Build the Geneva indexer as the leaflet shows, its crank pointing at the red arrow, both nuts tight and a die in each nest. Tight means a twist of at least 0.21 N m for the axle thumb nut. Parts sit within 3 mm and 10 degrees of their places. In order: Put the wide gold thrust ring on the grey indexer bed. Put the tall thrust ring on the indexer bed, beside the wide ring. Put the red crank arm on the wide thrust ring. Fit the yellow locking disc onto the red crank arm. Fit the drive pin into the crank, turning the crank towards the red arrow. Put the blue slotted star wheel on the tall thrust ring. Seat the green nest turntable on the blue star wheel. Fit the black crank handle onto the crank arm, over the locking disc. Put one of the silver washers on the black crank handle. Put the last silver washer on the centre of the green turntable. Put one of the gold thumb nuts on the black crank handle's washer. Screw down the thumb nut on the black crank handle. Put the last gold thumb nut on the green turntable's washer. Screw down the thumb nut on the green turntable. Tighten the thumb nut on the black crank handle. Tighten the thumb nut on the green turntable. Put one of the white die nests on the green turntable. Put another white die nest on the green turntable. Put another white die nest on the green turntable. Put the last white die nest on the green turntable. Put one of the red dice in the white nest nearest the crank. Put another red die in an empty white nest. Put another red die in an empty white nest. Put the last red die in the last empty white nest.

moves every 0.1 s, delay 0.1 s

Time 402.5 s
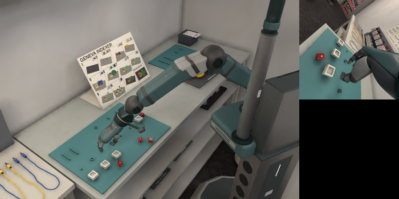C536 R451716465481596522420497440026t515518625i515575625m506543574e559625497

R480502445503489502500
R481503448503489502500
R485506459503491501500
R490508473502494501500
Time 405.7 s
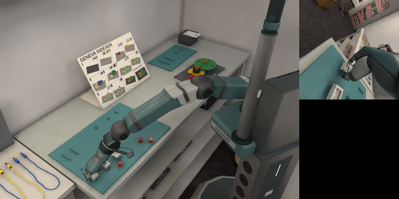C536 R440725439473593524433500425015t515526625i515568626m506543574e549650483

Rt500509497i501492497m500500497
R500500500t501515495i502486495
Ri502486496m500500497
Rt501515496i502485496m500500497
Rm500500497
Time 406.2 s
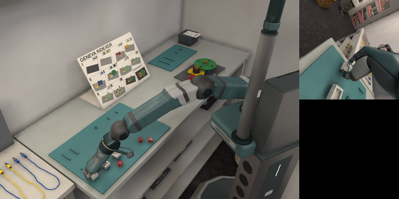C536 R440725439473593524433500425013t515528624i515567625m506544571e549650483

Rm500500497
Rm500500497
R500499500
R500493500m500500497
R501484501
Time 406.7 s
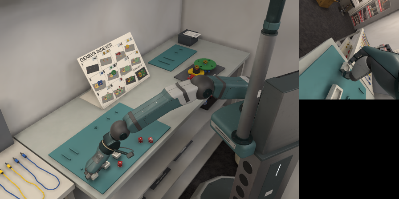C536 R440725439473593524433500425013t515527624i515567625m506544567e549650483

R503467504500500500500
R507454509m500501498
R514455521500502500500
R522465533500503500500
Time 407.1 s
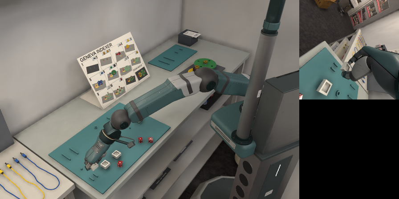C536 R442710441473593524433500426013t515528624i515567625m506544564e552642485

R528479541500504499500
R531491545500505499500
R532499548500506499500
R532500549500506499500
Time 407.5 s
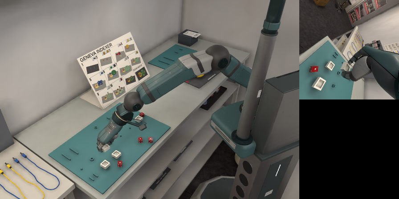C536 R454703459474593526428499430013t515528624i515567625m506545563e562623493

R532500549501506499500
R532500549501506499500
R532501549500507499500
R531501549500508499500
